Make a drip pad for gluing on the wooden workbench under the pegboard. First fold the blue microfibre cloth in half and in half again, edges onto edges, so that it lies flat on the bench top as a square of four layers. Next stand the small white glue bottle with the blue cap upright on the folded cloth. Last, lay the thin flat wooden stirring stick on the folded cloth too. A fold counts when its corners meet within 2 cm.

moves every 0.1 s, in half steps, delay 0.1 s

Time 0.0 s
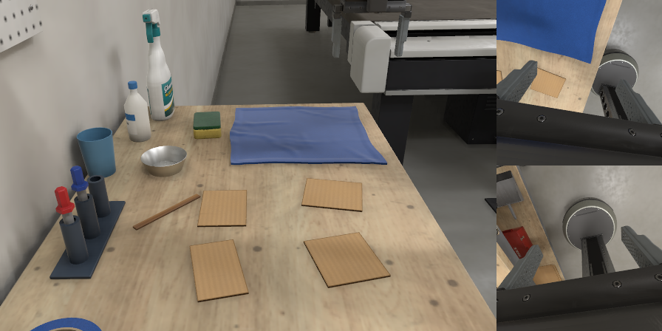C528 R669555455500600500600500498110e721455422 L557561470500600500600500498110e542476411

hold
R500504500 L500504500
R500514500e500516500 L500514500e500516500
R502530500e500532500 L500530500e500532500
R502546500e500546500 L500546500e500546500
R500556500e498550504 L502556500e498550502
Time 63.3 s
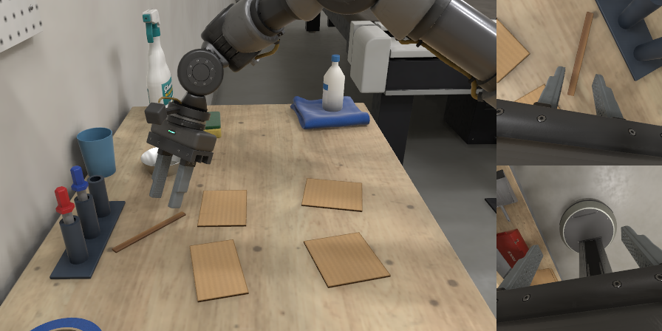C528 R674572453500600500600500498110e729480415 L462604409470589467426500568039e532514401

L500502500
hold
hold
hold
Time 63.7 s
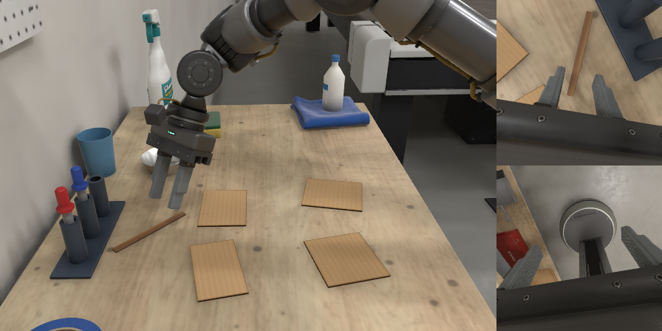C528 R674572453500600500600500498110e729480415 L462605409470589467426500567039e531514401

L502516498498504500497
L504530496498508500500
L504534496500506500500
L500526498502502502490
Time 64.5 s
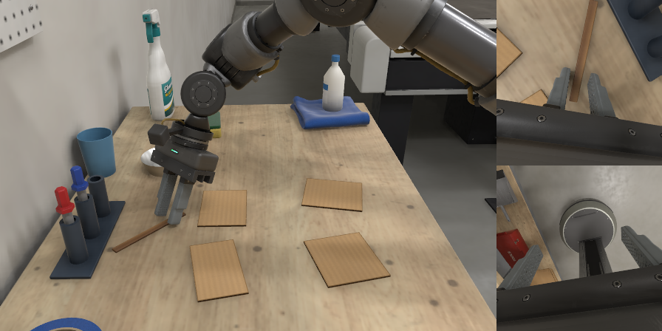C528 R674572453500600500600500498110e729480415 L463613409468589468428500570026e529517400

hold
L500498500500500500474
hold
hold
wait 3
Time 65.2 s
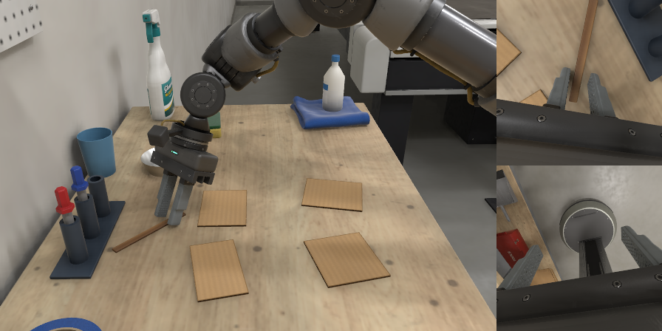C528 R674572453500600500600500498110e729480415 L463613409468589467428500570026e529517401

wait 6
L502498500
hold
hold
hold
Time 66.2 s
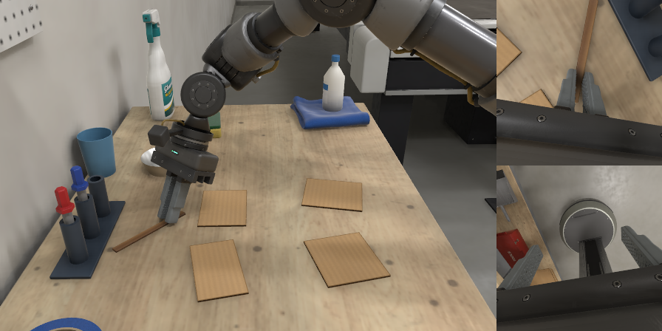C528 R674572453500600500600500498110e729480415 L463613409468589467428500570011e529517401

L500480498
L500460498
L502444500
L502446500
L500464500
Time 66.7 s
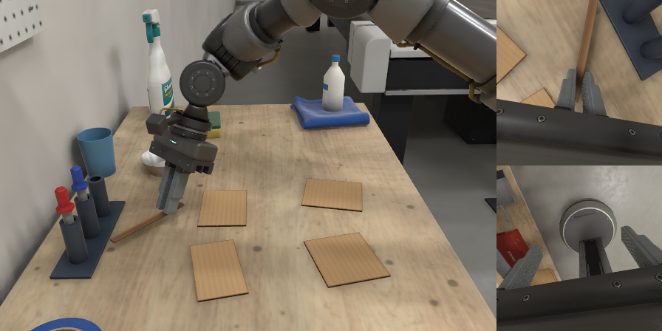C528 R674572453500600500600500498110e729480415 L463607409468589468429500570011e531514400

L500486500
hold
hold
hold
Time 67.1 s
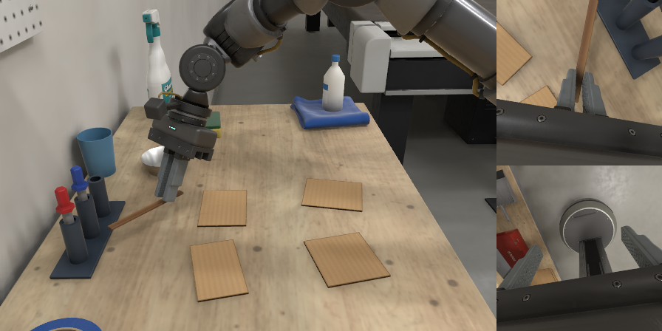C528 R674572453500600500600500498110e729480415 L463602409468589467428500570011e533511400

L513494515506490500500
L526492533512480499500
L536488548518470501500
L543488554520466499500
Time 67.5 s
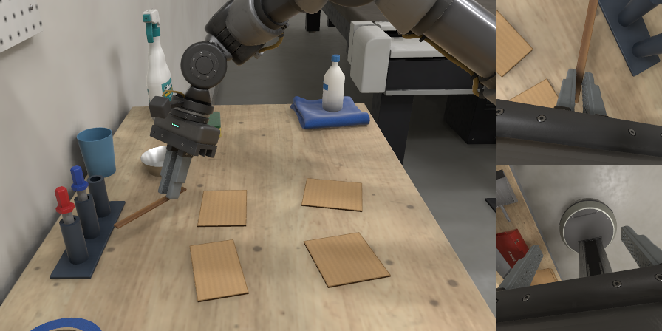C528 R674572453500600500600500498110e729480415 L465601412470590469424498565011e533511400

L547488558520462499500
L547490558520462497500
L547492558520462497500
L545492558520462495500
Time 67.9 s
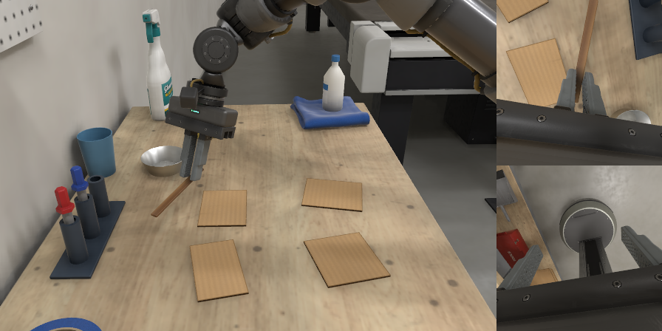C528 R674572453500600500600500498110e729480415 L473599422477594475411491545011e534510401

L545492558518462495500
L545492558516462495500
L547494558516460495500
L547496558516460493500
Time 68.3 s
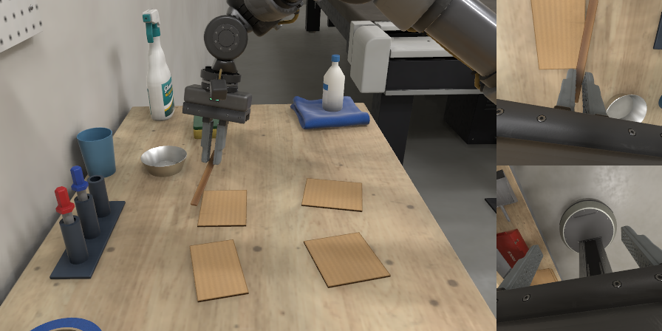C528 R674572453500600500600500498110e729480415 L482598434486597482402489519011e534510402

L547496558514460491500
L547496558514460491500
L547498558514460491500
L545500558512460491500
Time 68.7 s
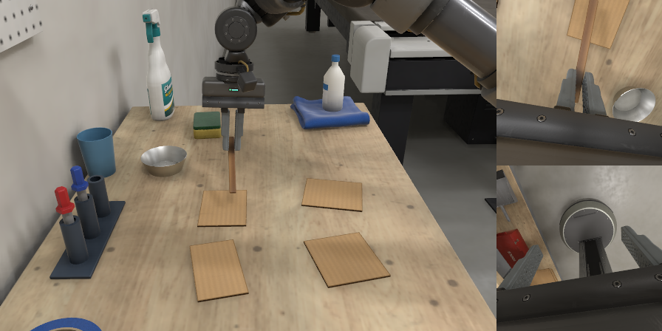C528 R674572453500600500600500498110e729480415 L491597445495599488401493491011e534512405

L545500558510460490500
L545500558510460490500
L547502558510460490500
L545502558510460490500
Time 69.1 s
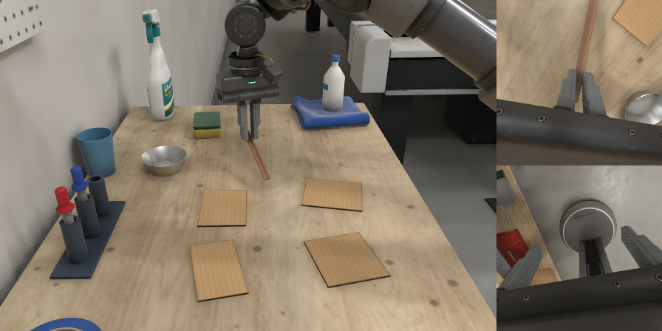C528 R674572453500600500600500498110e729480415 L500597456503600495407501464011e534514408

L545504558507460488500
L547504558507460486500
L547506558507460486500
L547506558505460486500
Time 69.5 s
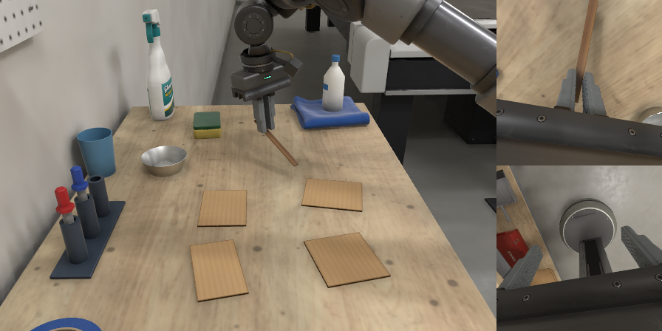C528 R674572453500600500600500498110e729480415 L509598468511599502420510441011e533518411

L547506558505460484500
L545506558503460484500
L545502558503460484500
L545500558501460484500
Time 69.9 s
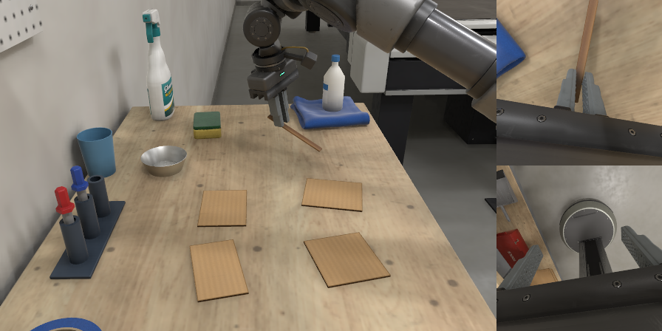C528 R674572453500600500600500498110e729480415 L518599479520598509440519422011e532522415

L547498558501460482500
L547498558501462482500
L545496558501462480500
L545496558499462480500
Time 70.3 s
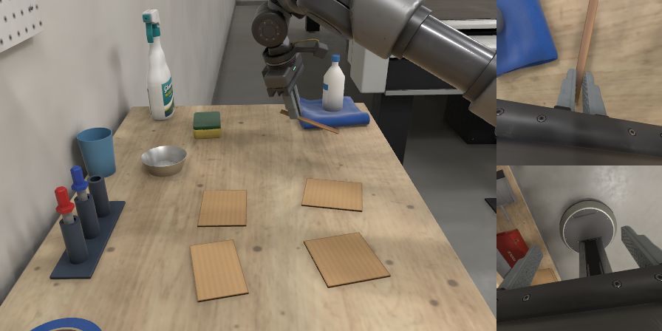C528 R674572453500600500600500498110e729480415 L526599490528595516466525409011e532526419

L547498558497462478500
L547498558497464478500
L545498556497466478500
L541500552497468480500
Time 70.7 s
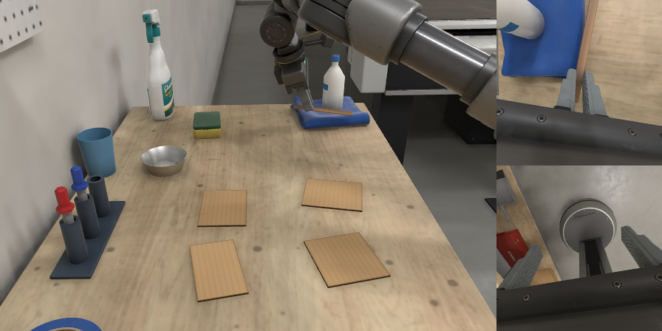C528 R674572453500600500600500498110e729480415 L535599502536591522493526404011e533530425

L532510541497474484500
L521520529497482488500
L511528516500490494500
L506534508
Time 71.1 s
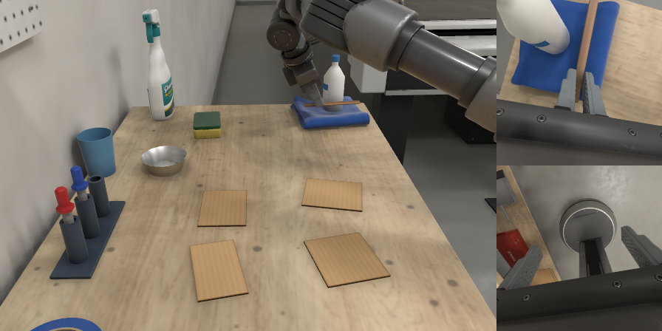C528 R674572453500600500600500498110e729480415 L542600510542587527513523404011e534534429

L502536502500498500500
L500534500
L500522498
L500508500502500500515
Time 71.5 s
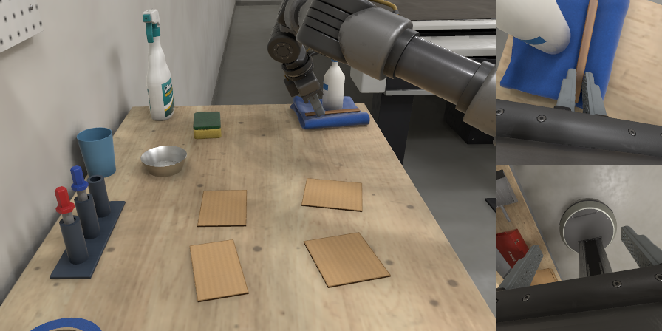C528 R674572453500600500600500498110e729480415 L542607511542587527516523404011e533538429

hold
hold
L502500498
hold
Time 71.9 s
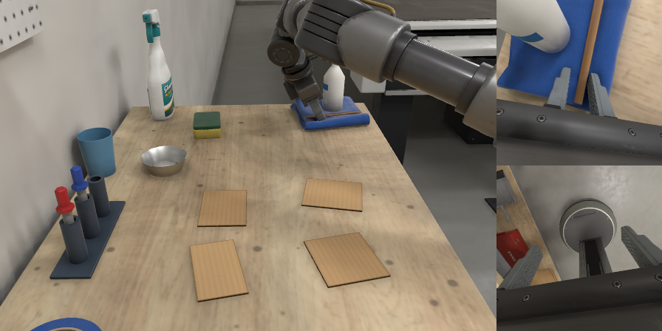C528 R674572453500600500600500498110e729480415 L542608511542586528516524404026e532539429

hold
hold
L498472494
L493442488
